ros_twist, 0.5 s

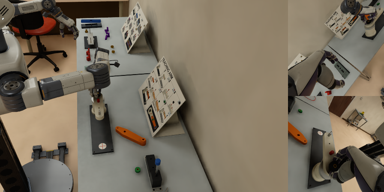R 456 -11 151, 0 0 -100, -73 -68 0, 32, tips 15 22 124, 24 70 125, 6 68 125, -10 40 66, -22 39 60. L 421 410 305, 0 0 -100, -82 58 0, 65, tips 15 -7 125, 24 -87 126, 7 -87 126, -10 -41 66, -22 -39 60. Base. Camera 146 -1116 1119, 37 66 -65, 90 -44 6

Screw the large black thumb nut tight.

right_twist: {linear: {x: 0.001, y: 0.002, z: -0.001}, angular: {x: 0.00, y: 0.00, z: -1.18}}
right_gripper: {position: 0.014}
right_thumb: {thumb_x: 0.001, thumb_y: 0.021, thumb_z: -0.004}
right_index: {index_x: 0.000, index_y: -0.012, index_z: -0.002}
right_middle: {middle_x: 0.000, middle_y: -0.002, middle_z: -0.003}
right_ring: {ring_x: 0.000, ring_y: -0.001, ring_z: -0.005}
right_little: {little_x: 0.002, little_y: 0.001, little_z: -0.007}
left_twist: {linear: {x: 0.000, y: 0.000, z: 0.000}, angular: {x: 0.00, y: 0.00, z: 0.00}}
left_gripper: {position: 0.065}
left_thumb: {thumb_x: 0.000, thumb_y: 0.000, thumb_z: 0.000}
left_index: {index_x: 0.000, index_y: 0.000, index_z: 0.000}
left_middle: {middle_x: 0.000, middle_y: 0.000, middle_z: 0.000}
left_ring: {ring_x: 0.000, ring_y: 0.000, ring_z: 0.000}
left_little: {little_x: 0.000, little_y: 0.000, little_z: 0.000}
cmd_vel: {linear: {x: 0.000, y: 0.000}, angular: {z: 0.000}}
